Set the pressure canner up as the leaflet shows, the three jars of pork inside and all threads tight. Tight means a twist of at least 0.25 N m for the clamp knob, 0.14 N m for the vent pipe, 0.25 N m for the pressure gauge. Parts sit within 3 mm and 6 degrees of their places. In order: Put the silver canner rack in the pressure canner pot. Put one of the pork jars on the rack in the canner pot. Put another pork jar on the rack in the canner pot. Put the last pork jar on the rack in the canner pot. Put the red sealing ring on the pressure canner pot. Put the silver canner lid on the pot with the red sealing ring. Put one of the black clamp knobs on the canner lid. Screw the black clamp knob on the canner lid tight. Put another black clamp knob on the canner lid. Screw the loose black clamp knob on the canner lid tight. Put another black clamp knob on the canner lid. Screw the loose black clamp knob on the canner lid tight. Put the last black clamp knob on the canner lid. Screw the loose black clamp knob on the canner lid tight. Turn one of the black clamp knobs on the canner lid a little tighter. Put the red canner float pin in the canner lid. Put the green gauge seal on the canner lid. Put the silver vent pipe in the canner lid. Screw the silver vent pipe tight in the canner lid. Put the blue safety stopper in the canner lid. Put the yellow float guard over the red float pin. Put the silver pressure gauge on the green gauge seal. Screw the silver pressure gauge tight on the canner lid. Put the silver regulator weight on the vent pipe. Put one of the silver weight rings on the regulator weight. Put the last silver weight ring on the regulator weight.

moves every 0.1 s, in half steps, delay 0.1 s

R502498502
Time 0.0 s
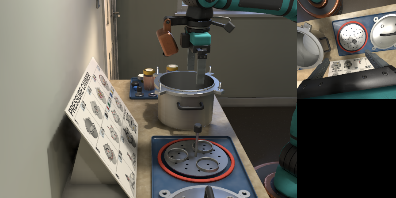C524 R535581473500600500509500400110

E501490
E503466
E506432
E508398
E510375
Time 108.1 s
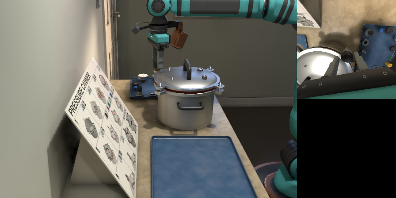C524 R510600555500600500453500589047

R502498501500356500500
R503498500500354500500
R503498500500354500500
R503498498500352500500
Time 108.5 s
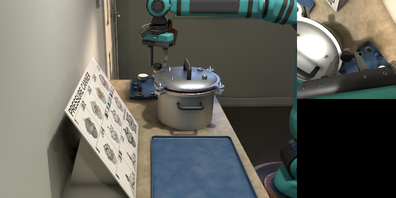C524 R510600555500600500406500533047

R504498499500352500500
R504498499500352500500
R504498500500354500500
R502498500500354500500
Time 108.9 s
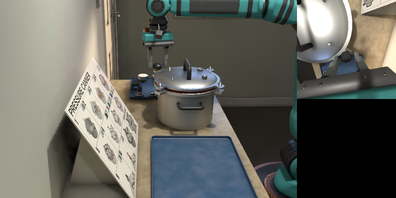C524 R510600555500600500409500459047

R503498499499354502500
R503498500499352502500
R503496500500352500500
R503496501501352502500
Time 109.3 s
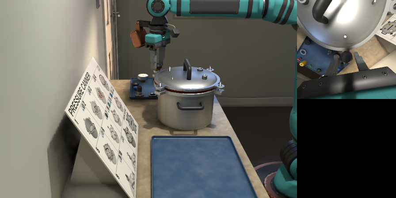C524 R511600555500600500462500407047

R502496499500354500500
R502498500500354500500
R502498498500354500500
R502498498500352500500
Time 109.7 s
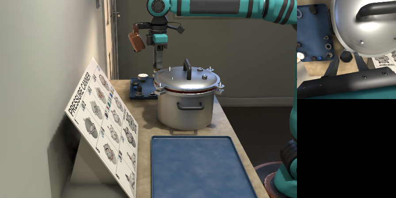C524 R511600555500600500536500407047

R503498499500352500500
R503498499500360500500
R503498500500396500500
R502498499500436500500
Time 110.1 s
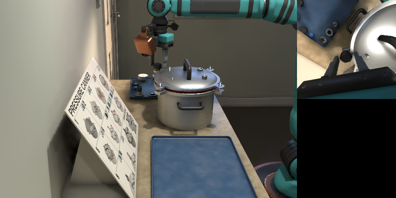C524 R511600555500600500589501454047

hold
hold
hold
hold
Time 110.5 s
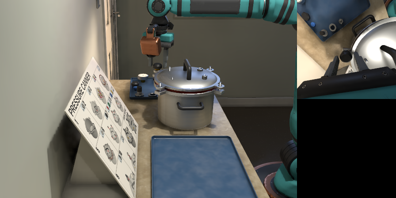C524 R510600555500600500594500466047

hold
R503498501500500500460
R503498501500500500460
R503498501500500500460
hold
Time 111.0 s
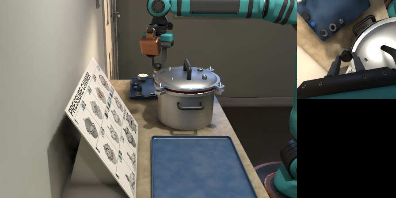C524 R510600555500600500594501466036

R504496499500524500500
R502496499500564500500
R502496499500604500500
R502496499500630500500
R504496499498642501500
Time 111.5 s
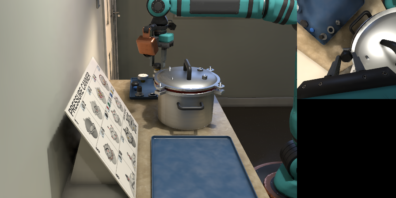C524 R510600555500600500579500439036

R504498499499646501500
R504496498499648502500
R505496498500648500500
R504496499500648500500
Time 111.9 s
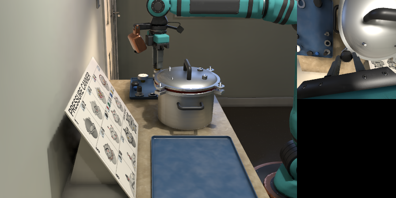C524 R510600555499600500516500401036

R504496498500648500500
R506496497500648500500
R505496496500648500500
R505496497500646500500
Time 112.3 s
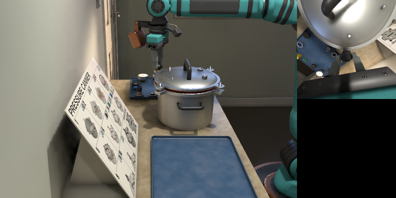C524 R510601555500600501443500418036

R505496496498646501500
R505496497499648502500
R504494497499648502500
R503494497497648501500
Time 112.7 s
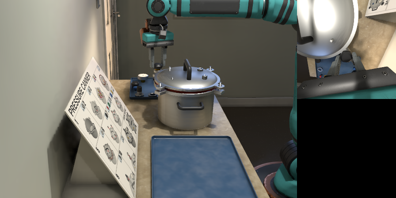C524 R510601556500600501402500480036

R502494496498648500500
R502494496498624500500
R503494495498584501500
hold
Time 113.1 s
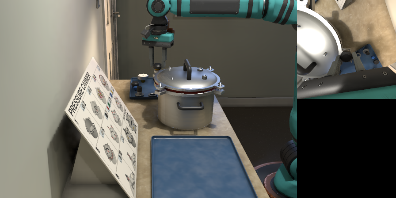C524 R510601556500600501413500550036

R502494496
hold
hold
hold
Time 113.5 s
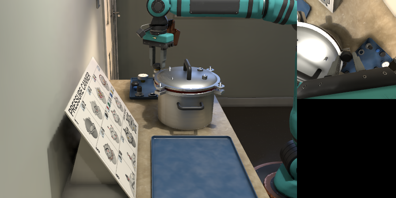C524 R510601556500600500420500560036

R502494496500500500514
R502494496500500500511
hold
hold
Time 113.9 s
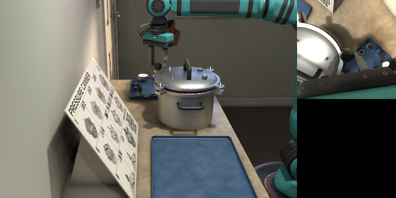C524 R510600555500600500420500560047

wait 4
R503498500
hold
hold
R503478500
R503458500500498500500
R507438502500490500500
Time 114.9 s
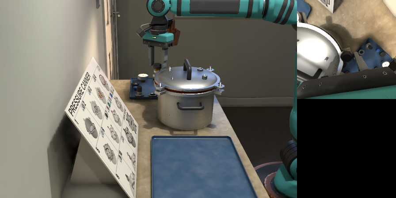C524 R510599555500600500420500560047

R511432504500478500500
R521444515500466500500
R532458524500456500500
R541480535500450500500
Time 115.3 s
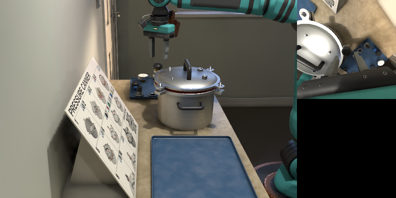C524 R512590556500600500414500551047

R547496540500448500500
R549510543500446500500
R548518541500446500500
R547522542501446502500
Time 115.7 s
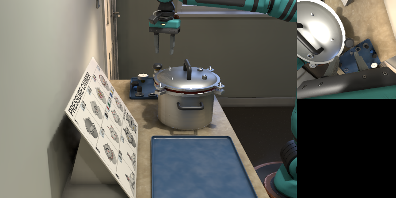C524 R518590562500600500403500526047

R546524541500446502500
R545528539500446500500
R544530538500446500500
R545532537500446500500
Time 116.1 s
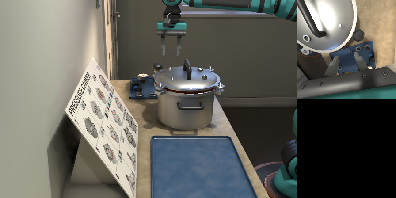C524 R525594568500600500400500498047

R546532537502446500500
R548530536502446500500
R548528534502446500500
R548532536500448500500
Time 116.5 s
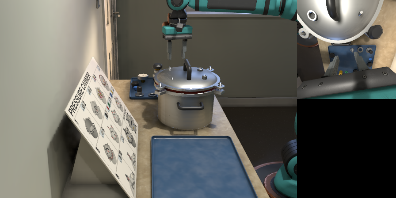C524 R531599574500600500405500470047

R547532535500448500500
R545534537500448500500
R542536537500446500500
R541536536500446500500
